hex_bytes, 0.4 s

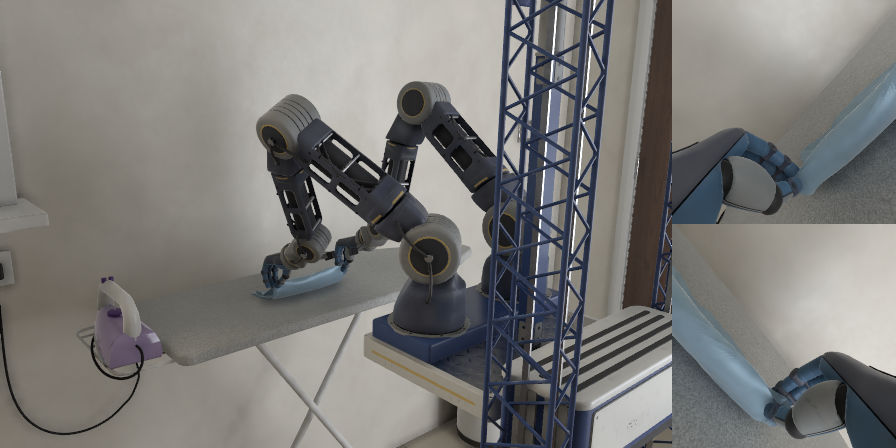R 13 563 1693, -20 95 24, -61 -31 73, 0, tips 13 34 103, 18 46 105, 3 45 104, -10 41 103. L -153 559 1548, -19 95 24, 65 31 -70, 0, tips 12 -36 102, 17 -48 104, 3 -45 104, -10 -44 102. Camera 1498, 0 25 97, 100 0 0

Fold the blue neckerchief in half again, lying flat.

7FD6498DB800800800FFF8008008008008008008008008008008008007E79CB8F8800800800FFF800800800800800800800800800800800800
